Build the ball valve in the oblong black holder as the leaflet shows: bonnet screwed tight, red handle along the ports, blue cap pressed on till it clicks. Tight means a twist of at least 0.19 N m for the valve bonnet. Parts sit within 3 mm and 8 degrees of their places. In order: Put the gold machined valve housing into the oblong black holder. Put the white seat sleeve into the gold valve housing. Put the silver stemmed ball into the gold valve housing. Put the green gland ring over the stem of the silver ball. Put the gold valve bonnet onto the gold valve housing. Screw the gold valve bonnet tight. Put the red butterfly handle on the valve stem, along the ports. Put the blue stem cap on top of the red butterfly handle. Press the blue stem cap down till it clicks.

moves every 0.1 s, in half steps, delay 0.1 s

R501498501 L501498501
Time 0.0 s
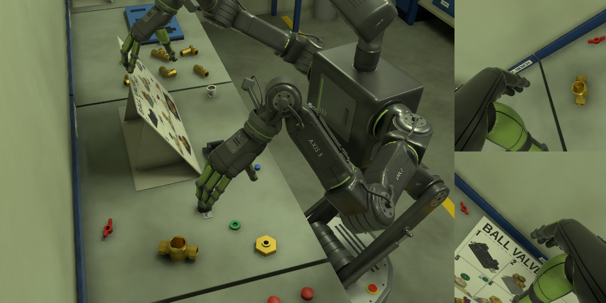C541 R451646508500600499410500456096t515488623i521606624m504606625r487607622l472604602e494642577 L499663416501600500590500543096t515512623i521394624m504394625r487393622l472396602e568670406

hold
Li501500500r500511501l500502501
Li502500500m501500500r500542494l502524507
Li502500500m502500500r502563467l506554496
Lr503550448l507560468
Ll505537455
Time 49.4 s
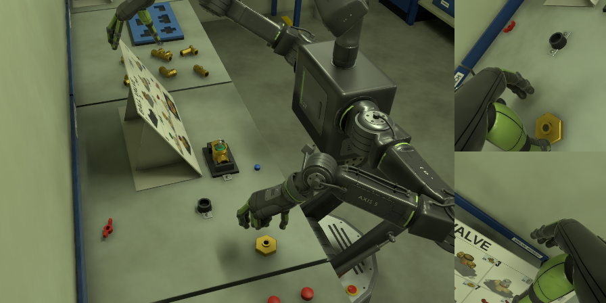C541 R436646537500600499404500472096t515488623i521606624m504606625r487607622l472604602e490642597 L522712427500600500599500488070t515496625i523411626m506410625r490460566l479461559e616678401

Le506502503
hold
L502498504
hold
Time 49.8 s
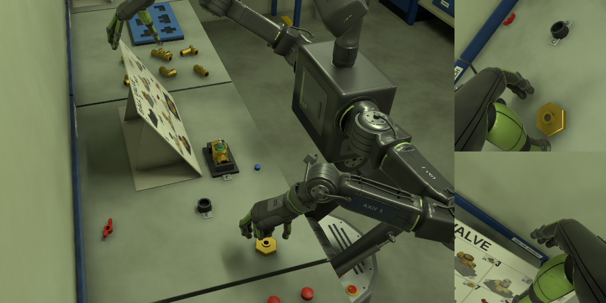C541 R436646537500600499404500472096t515488623i521606624m504606625r487607622l472604602e490642597 L522713425500600499599500488070t515496625i523411626m506410625r490460566l479461559e617678401

hold
hold
L500498506
hold
hold
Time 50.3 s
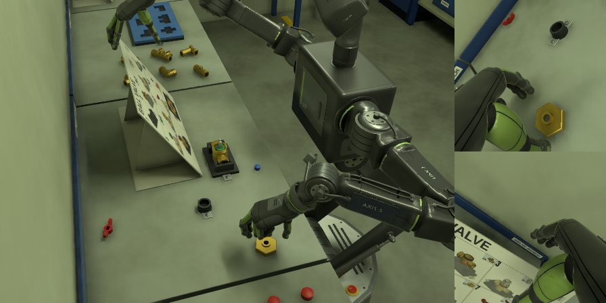C541 R436646537500600499404500472096t515488623i521606624m504606625r487607622l472604602e490642597 L522713426500600499599500488070t515496625i523411626m506410625r490460566l479461559e617678401

hold
L502522504t500496500i500504500m500505500
L502548504500498500500
L500550503t500496500i500504500m500505500
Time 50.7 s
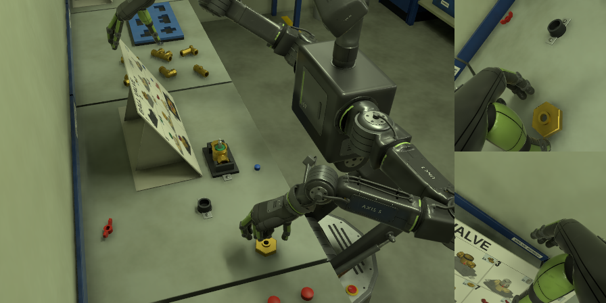C541 R436646537500600499404500472096t515488623i521606624m504606625r487607622l472604602e490642597 L522719426501600499599499489064t515493625i523414626m506414625r490460566l479461559e618678401

L500540503t500499500i500501500m500501500
L503522503t500492500i500504500m500504500r500500499l500500499
L503506503t500498500i500501500m500502500r499500500l501500500
Lt500491499i500505499m500505499r500500498l500500499
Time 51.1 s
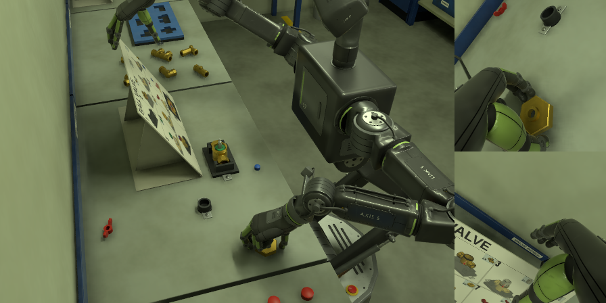C541 R436646537500600499404500472096t515488623i521606624m504606625r487607622l472604602e490642597 L522725426500600499599500489055t515488625i523417626m506418625r490460565l479461559e618678401

Lt500496500i500505500m500506500r500500501l500500501
Lt500499500i500501500m500501500
Lt500494499i500503500m500504499r500499500l501500500
Lt501485497i500507499m500507498r500500497l501500497
Lt501481497i499509499m500510498
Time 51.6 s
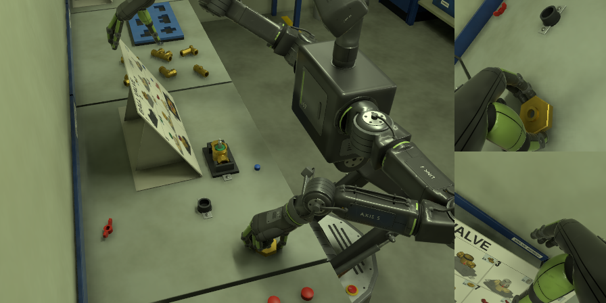C541 R436646537500600499404500472096t515488623i521606624m504606625r487607622l472604602e490642597 L522725426500600499599499489048t515484624i523421625m506421625r490459565l479461559e618678401

Lt501483497r500500497
Lt501481497i499511499m500512498r500500497l501500498
Ll501500498
Lr500500497l500500498
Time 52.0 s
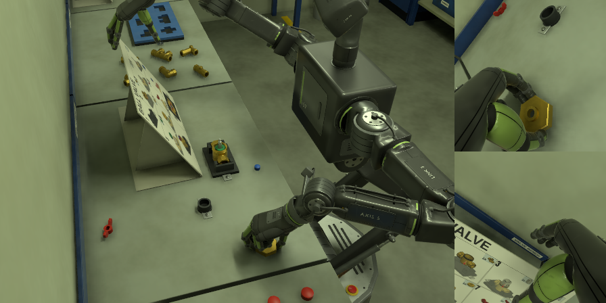C541 R436646537500600499404500472096t515488623i521606624m504606625r487607622l472604602e490642597 L522725426500600499599500489046t516483624i523422625m506422625r490460561l479461556e618678401

L500494503t501480496l500500498
L498478511500498500500r500499497l500500498
L493462526500494500500
L481454556500488500500r500499498l500499498
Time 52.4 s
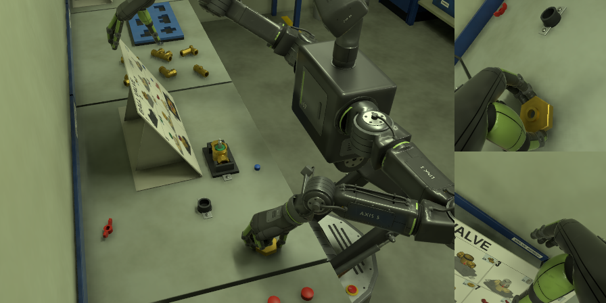C541 R436646537500600500404500472096t515488623i521606624m504606625r487607622l472604602e490642597 L522722427500600499600500490046t516483624i523422625m507423625r490459558l479461553e616678401

L469452586500482500500
L462454603499476501500
L459458612499474501500r499499499l500499499e341478484
L459460615500474500500e318464503
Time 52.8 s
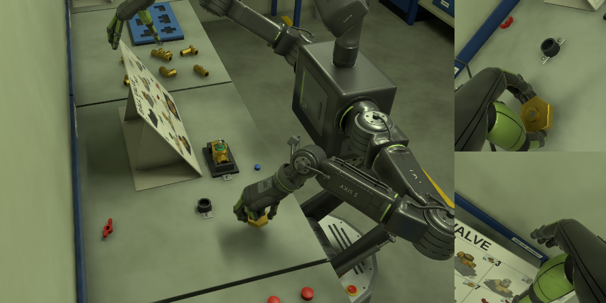C541 R436646537500600500404500472096t515488623i521606624m504606625r487607622l472604602e490642597 L515713446500600499600500505046t516483624i523422625m507423625r491459557l479460552e589676396

L461460616500474500500e306456530
L461464616501474501500e311454560
L461464616500472500500e324444585
L461464616501474499500e354424605
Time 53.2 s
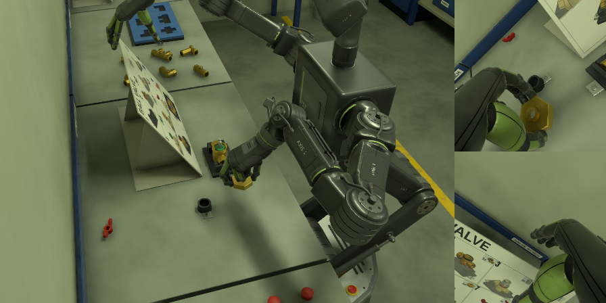C541 R436646537500600500404500472096t515488623i521606624m504606625r487607622l472604602e490642598 L506705471500600499597500525046t516483624i523422625m507423625r490458556l478459551e548665408

L461462616500474500500e390398619
L462466612500474500500e423392628
L465472606501476501500e440418624
L473494582501482501500e456456598
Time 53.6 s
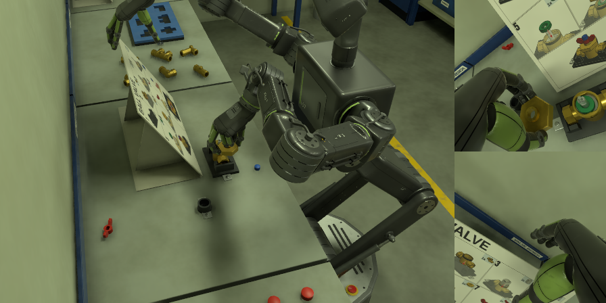C541 R436646537500600499404500472096t515488623i521606624m504606625r487607622l472604602e490642598 L497698496501600499590500544046t516483624i523422625m507423625r490458556l478459551e529644435

L482514554500488500500e476470570
L493514526e492482539
L500502506501498501500
hold
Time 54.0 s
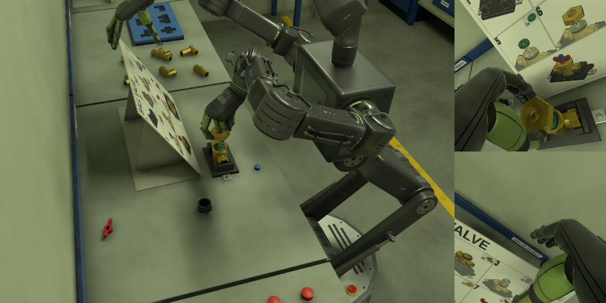C541 R436646537500600499404500472096t515488623i521606624m504606625r487607622l472604602e490642597 L493700507501600499586500551046t516483624i523422625m507423625r490458556l478459551e526640445

hold
hold
hold
hold
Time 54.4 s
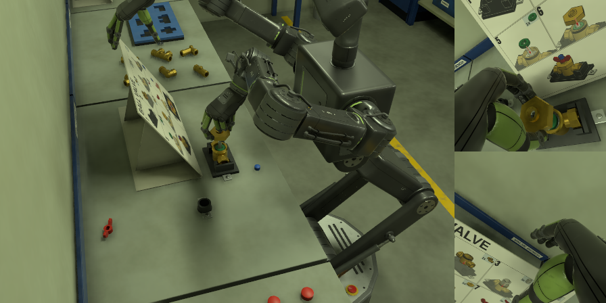C541 R436646537500600499404500471096t515488623i521606624m504606625r487607622l472604602e490642598 L493700506501600499586500551046t516483624i523422625m507423625r490458556l478459551e526640445

L503496497
hold
hold
hold
L503516497
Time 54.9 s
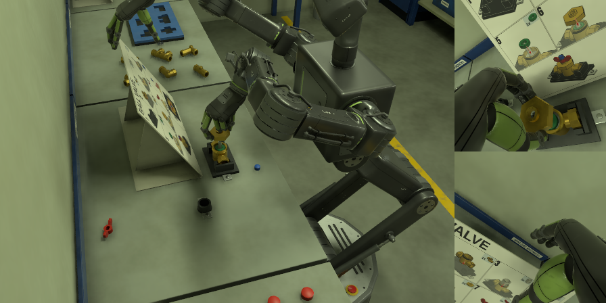C541 R436646537500600499404500472096t515488623i521606624m504606625r487607622l472604602e490642598 L493700506501600499586500551046t516483624i523422625m507423625r490458556l478459551e526640444

L501536496
L501540496
L503534497
L503530500
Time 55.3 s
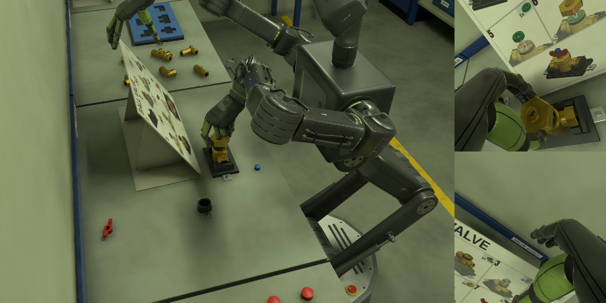C541 R436646537500600499404500472096t515488623i521606624m504606625r487607622l472604602e490642598 L493707505501600499586500551046t516483624i523422625m507423625r490458556l478459551e524644444

L503526500
L503514500
hold
hold
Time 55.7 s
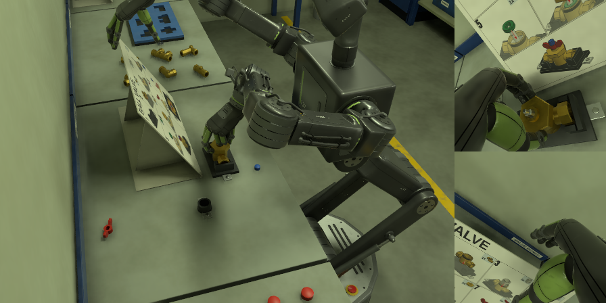C541 R436646537500600499404500472096t515488623i521606624m504606625r487607622l472604602e490642598 L493712506501600499586500551046t516483624i523423625m507423625r490458556l478459551e523646445

L503500497500502500500
L503500497500512500500
L503500497500526500500
L501500499500554500500
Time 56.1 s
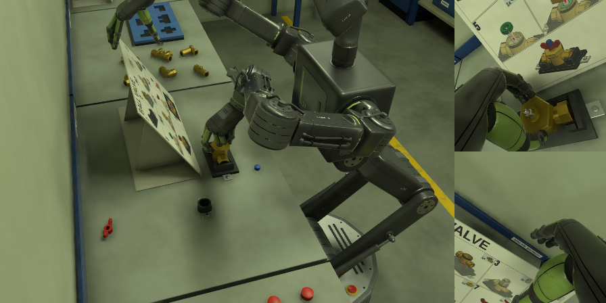C541 R436646537500600499404500472096t515488623i521606624m504606625r487607622l472604602e490642598 L493712506500600499591500542045t516483624i523423625m507423625r490458556l478459551e524647442

L501500499500580500500
L503500497503590500500
L503500497503592500500
L503502500500594500500
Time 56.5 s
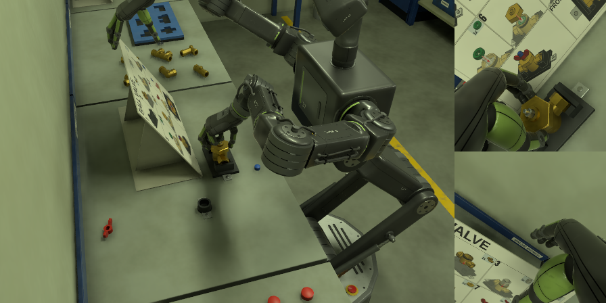C541 R436646537500600499404500472096t515488623i521606624m504606625r487607622l472604602e490642598 L493712505500600499598499479045t517483624i523422625m507423625r490458556l478459551e532654425

L503502500500596500500
L503500500500594500500
L503500500501594499500
L501502499501594499500t499480496r500499499l500499500
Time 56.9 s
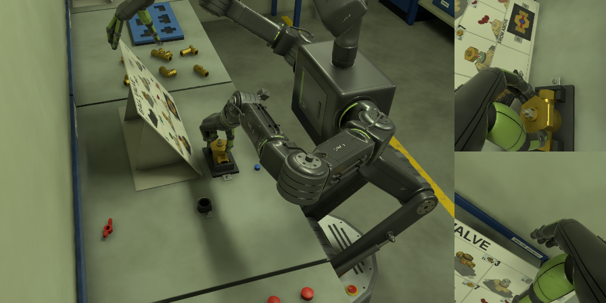C541 R436646537500600499404500472096t515488623i521606624m504606625r487607622l472604602e490642598 L492712505500600498560499420045t516483624i523422625m507423625r490458556l478459551e537663417

L501502499503592500500
L503502500501594499500
L503502500500594497500
L503502500500594497500
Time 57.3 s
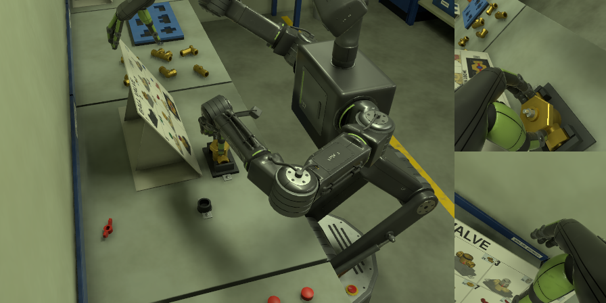C541 R436646537500600499404500472096t515488623i521606624m504606625r487607622l472604602e490642598 L492712505499600500494500400045t516483624i523422625m507423625r490457556l478458551e530673421

L503502500500596500500
L503502500500596500500
L503500500499594499500
L504500498499594499500
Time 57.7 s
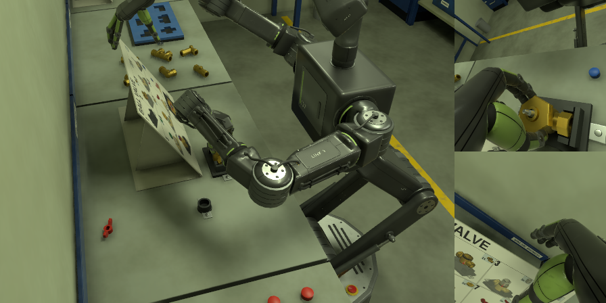C541 R436646537500600499404500472096t515488623i521606624m504606625r487607622l472604602e490642598 L491712506499600501430500428045t516483624i523422625m507423625r490457556l478458551e520678436

L504502498497596500500
L504500498497594500500
L503500500497594500500
L504500501497596500500
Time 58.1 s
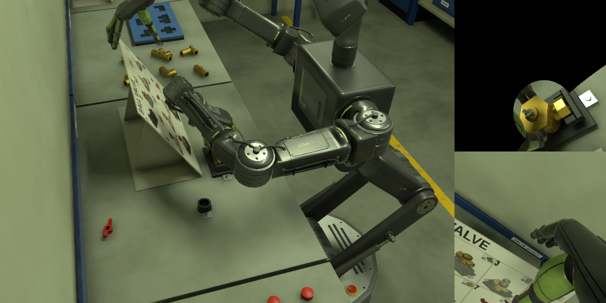C541 R436646537500600499404500472096t515488623i521606624m504606625r487607622l472604602e490642598 L492712507500600502400500492045t515483624i523422625m507423625r490457556l478458551e513675451

L504500498497588500500
L504500498499554499500
hold
hold
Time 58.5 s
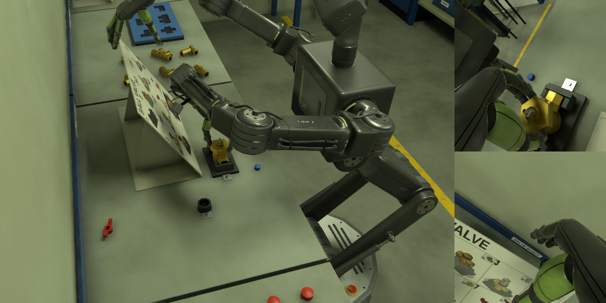C541 R436646538500600499404500472096t515488623i521606624m504606625r487607622l472604602e490642598 L492712507501600501406500533045t515483624i523422625m507423625r490457556l478458551e513662458

hold
L503498500500500500500i500509498m499510497
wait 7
Lt500481496i500508499m500510498
L503498497500498500500t500491499i500504500m500505499
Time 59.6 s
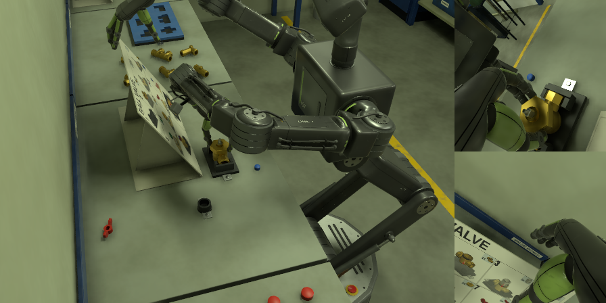C541 R436646537500600499404500472096t515488623i521606624m504606625r487607622l472604602e490642598 L492712507501600501406500533046t515483624i524422625m506423625r490457556l478458551e513662459

L503500497499494501500t500501500i500499500m500499500e501490501
L504500498499488501500t500502500i500498500m500498500e503480503
L503500500500474500500t500504500i500496500m500496500e505482494
L501498499500436500500t501509500i500491500m500491500r500502502l500501502
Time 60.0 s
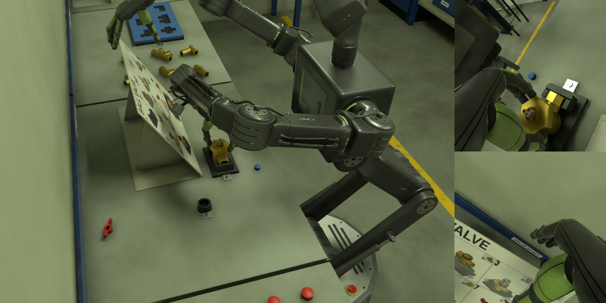C541 R436646537500600499404500472096t515488623i521606624m504606625r487607622l472604602e490642598 L492712507500600500403500523051t515486624i524420625m506420625r490457556l478458551e513659458

L501498496500400500500t501509500i500493500r500501503
L503498494501386501500t500505500m500496500r500500505l501502505e528502417
L503498497501384501500r500501506l501501503
L503496500501382501500r500501503l501502504e552484409
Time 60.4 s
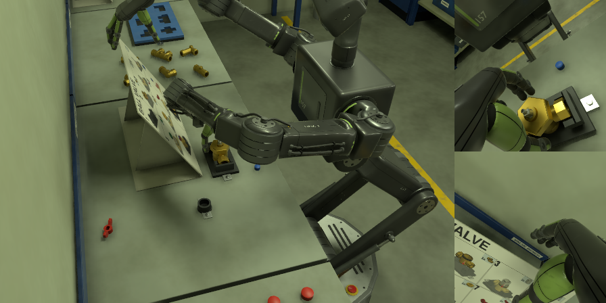C541 R436646537500600499404500471096t515488623i521606624m504606625r487607622l472604602e490642598 L492712506499600500416499445066t515494624i524413625m506413625r490459561l478460555e519659441

L503496500503380500500r500500502l501502503e562472413
L503494500503382500500r500500502l501501503
L501496499501382501500e571444443
L503496500501388501500r500500502
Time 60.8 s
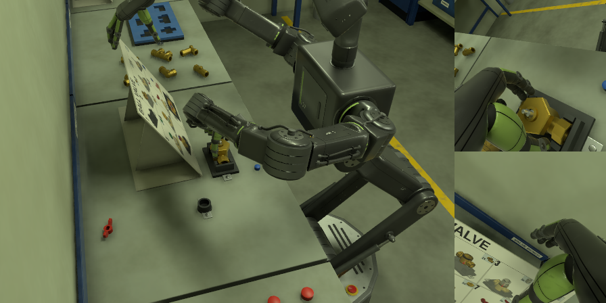C541 R436646537500600499404500472096t515488623i521606624m504606625r487607622l472604602e490642598 L492712505500600499491499400066t515494624i524413625m506413625r490459564l479462559e533650426

L504496501501394501500r500500502l500499501e564392510
L503496503501402501500
L504496504501410501500r500501501e557344627
L503496503500416503500
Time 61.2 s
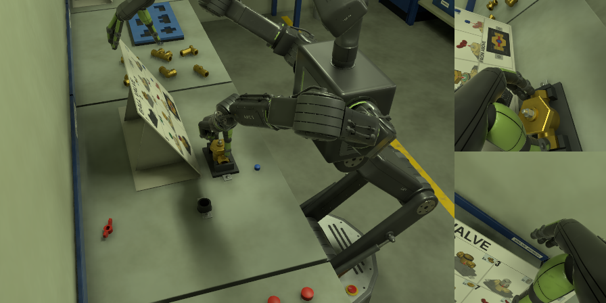C541 R436646537500600499404500472096t515488623i521606624m504606625r487607622l472604602e490642598 L493712506501600500561500421066t515494624i524413625m506413625r490459566l479461560e546622439

L500494497499436501500
L500496497499468501500e523464578
hold
hold
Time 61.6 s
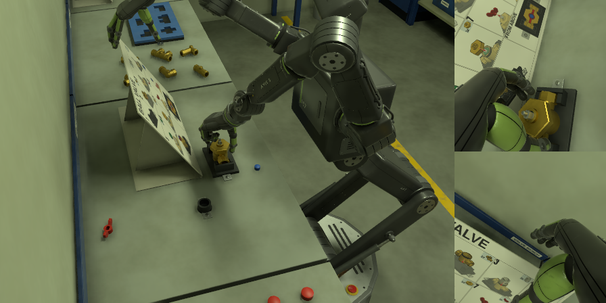C541 R436646538500600499404500472096t515488623i521606624m504606625r487607622l472604602e490642597 L493712506500600499582500442066t515494624i524413625m506413625r490460566l479461560e553609460

hold
L504498501500500500500
hold
hold
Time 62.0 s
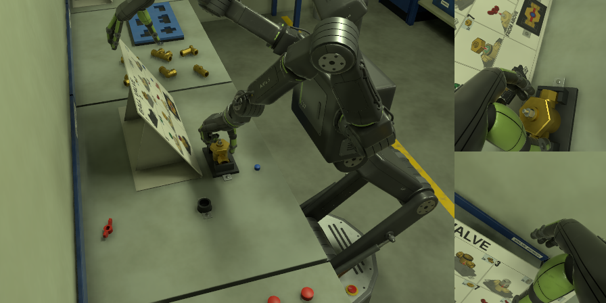C541 R436646537500600499404500472096t515488623i521606624m504606625r487607622l472604602e490642597 L493712505500600500582500442066t515494624i524413625m506413625r490460566l479461560e553609460

L501498499
hold
L503498500500504500500t500494500i500507500m500506500
L501498501500524500500t500488500i500513500m500512500e472544406
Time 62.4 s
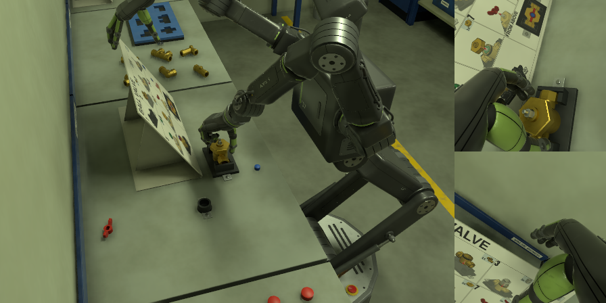C541 R436646537500600499404500472096t515488623i521606624m504606625r487607622l472604602e490642597 L493712506500600500581500441063t515493624i524415625m506414625r490460566l479461560e553610459

L500498500500546500500t500488500i500513500m500512500e453598336
L498500493500556500500t500490500i500505500m500505500
L498500493500562500500t499500500i499500500m500501500
L500498494500572500500t498492499i499504500m500504499r500500499l500500499e460630419
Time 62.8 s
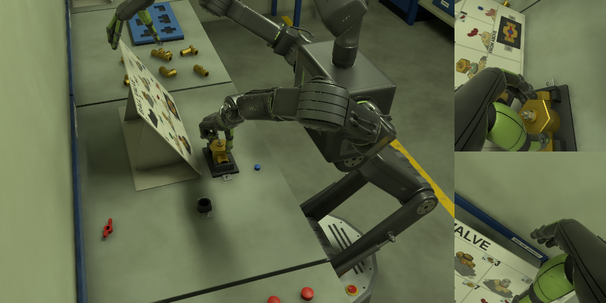C541 R436646537500600499404500471096t515488623i521606624m504606625r487607622l472604602e490642597 L492712506500600499552499414049t518486625i525423625m506422626r490460566l479461560e543634428

L500498497501580501500t497485498i498509499m500509498r500500497l500500497
L501500499500590500500t498480497i498513498m500511497e450598489
L500500497500602500500r500500497l501500497e439576525
L499500499501608499500t498481497i498514498m500513497r500500497
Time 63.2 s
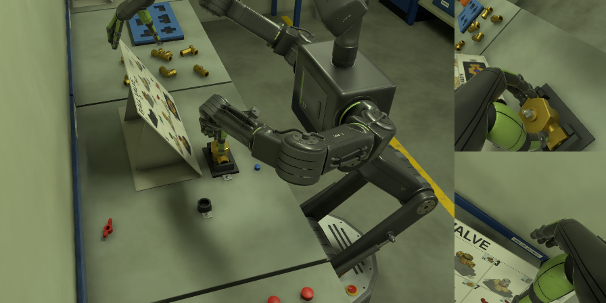C541 R436646537500600499404500472096t515488623i521606624m504606625r487607622l472604602e490642598 L492712505499600499487499401047t517485625i524423626m506422625r490460563l479461557e532656424

L500500500501608499500r500500497l501499498e435544565
L500500500500610500500r500500497l500499498
L500500500499610501500e443516589
L499500501499608501500r500499497l500500498
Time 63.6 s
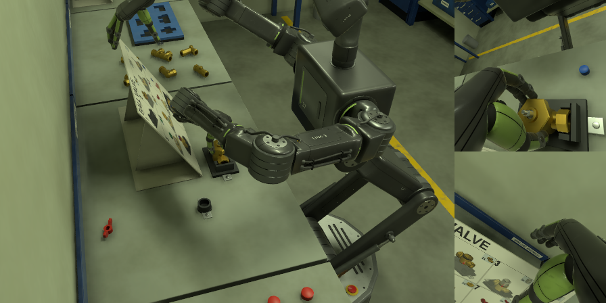C541 R436646537500600499404500471096t515488623i521606624m504606625r487607622l472604602e490642598 L492712505500600501418500442046t516485625i524424626m506422626r490460560l479460554e519663439

L500500503499608501500e463494591
L500500503499608501500l500499498e472486586
L500500503497608500500t499483497i499511498m500511497e485468581
L501498501497576500500t499492499i499505499m500505499
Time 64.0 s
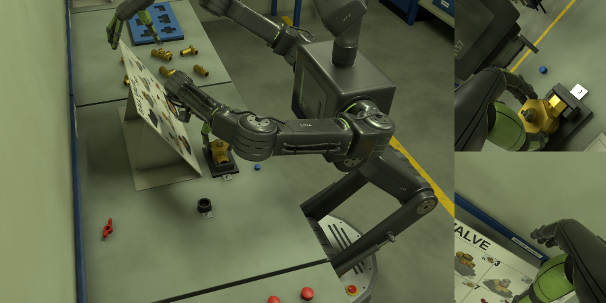C541 R436646537500600499404500472096t515488623i521606624m504606625r487607622l472604602e490642598 L492712506500600501402500520046t516485625i524425626m506423626r490459557l478459552e514660457

L503498503t500501500i500499500m500499500r500500501l500501501
L503500503499498501500t501502500i500497500m500497500
L503498500500482500500t500504500i500495500m500495500
L503498500500452500500t500509500i499488500m500490500r500500502l500500502e507500474
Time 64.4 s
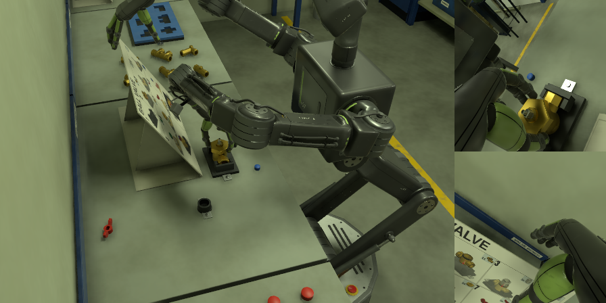C541 R436646537500600499404500471096t515488623i521606624m504606625r487607622l472604602e490642597 L492712506501600500403500526052t516488625i525421626m506419626r490459558l478460553e513659458

L503498500500416500500t499507500m500493500r500500504e514496453
L503498497500398500500t499503500i499495500l501502503
L503498497500392500500l501502503
L503498497501392501500r500500502l501501503
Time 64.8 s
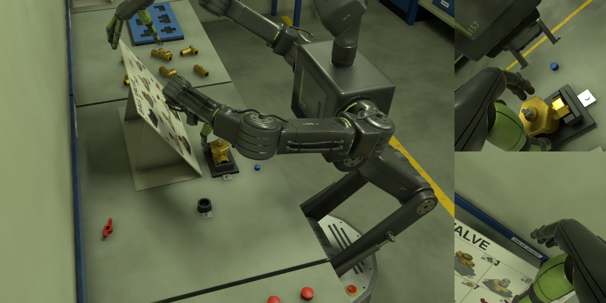C541 R436646537500600499404500472096t515488623i521606624m504606625r487607622l472604602e490642598 L491712506500600500410500456067t515494625i524412626m506413626r490459562l479461556e518659445

L503498500501392501500i500501500r500500502
L503496500501392501500r500500502l500500502
L503496500500392500500r500500502e562468430
L503496500501392501500
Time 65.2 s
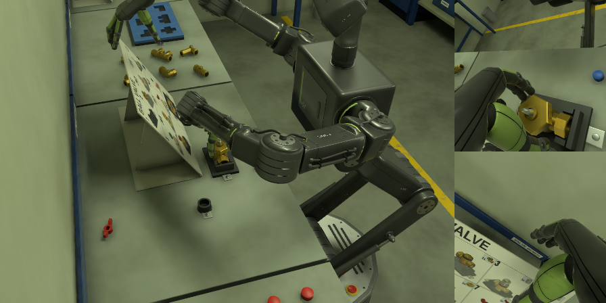C541 R436646537500600499404500472096t515488623i521606624m504606625r487607622l472604602e490642598 L491712505500600499470499405066t515494625i524413626m506413626r490460565l479462559e529656428

L503496500501392501500r500500501l500499501e565428468
L503496500501398501500
L504498501500408503500e553378540
L503498503501422501500
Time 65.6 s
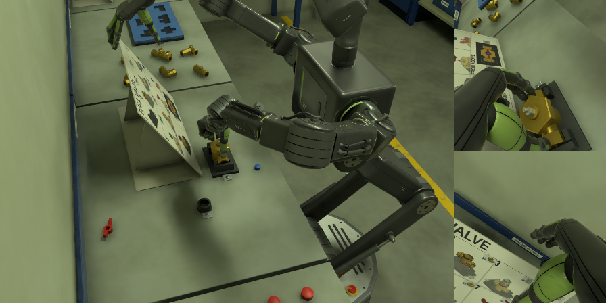C541 R436646537500600499404500471096t515488623i521606624m504606625r487607622l472604602e490642598 L492712505500600499545499411066t515494625i524413626m506413626r490460566l479461559e542635427

L501496501501450501500
L503498500500474500500
L503498497500484500500
L503498497499484501500
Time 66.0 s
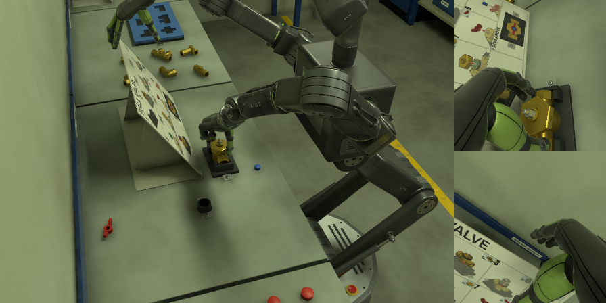C541 R436646537500600499404500472096t515488623i521606624m504606625r487607622l472604602e490642598 L492712505500600500567500426066t515494625i524413626m506413626r490460566l479461560e547621439

L503498500499484501500
L504498501500484500500
L503498500500484500500
L500498500499484501500
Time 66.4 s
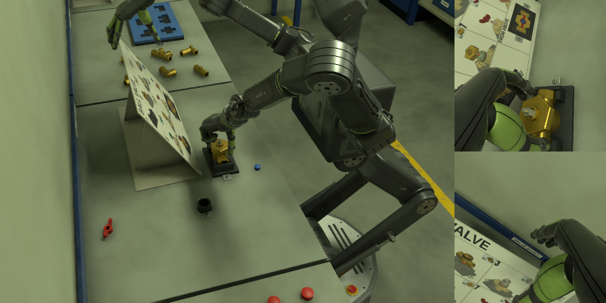C541 R436646537500600499404500472096t515488623i521606624m504606625r487607622l472604602e490642598 L492712505500600500576500435066t515494625i524413626m506413626r490460566l479461560e550613451

L501498499499484501500
L501498499500484500500e511486535
L503498500500486500500e505494518
L506500500500486497500e500500503
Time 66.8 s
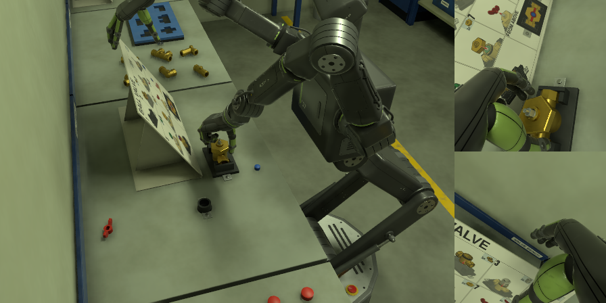C541 R436646537500600499404500472096t515488623i521606624m504606625r487607622l472604602e490642598 L492712505500600499583500444066t515494625i524413626m506413626r490460566l479461560e553609460

L504500498500482500500e495504487
L501498499500464500500
L500496500501444501500e482518470
L501498501501432501500e472524477
